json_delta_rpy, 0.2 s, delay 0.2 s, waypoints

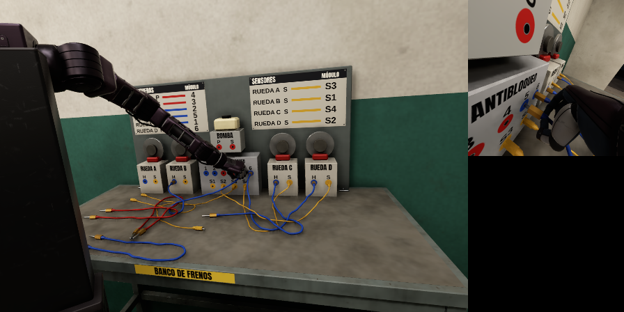R 239 -654 91, 28 -34 -90, -55 -82 14, 0, tips 14 29 90, 16 45 92, 5 38 52, -8 36 47, -18 35 43. Base. Camera -688 -199 423, 88 -41 -22, -44 -90 -7

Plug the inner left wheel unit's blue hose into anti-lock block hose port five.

{"arm": {"position": {"x": 6.5, "y": -4.1, "z": -0.5}, "rotation": {"roll": 0.1, "pitch": 0.1, "yaw": 0.3}, "thumb": {"thumb_x": 2.4, "thumb_y": 15.2, "thumb_z": -8.1}, "index": {"index_x": 2.9, "index_y": -14.5, "index_z": -10.1}, "ring": {"ring_x": -0.1, "ring_y": -0.3, "ring_z": -0.2}, "little": {"little_x": 0.3, "little_y": 0.0, "little_z": 0.0}}, "base": {"forward": 0.1, "left": 0.1, "turn_left": 0.0}}
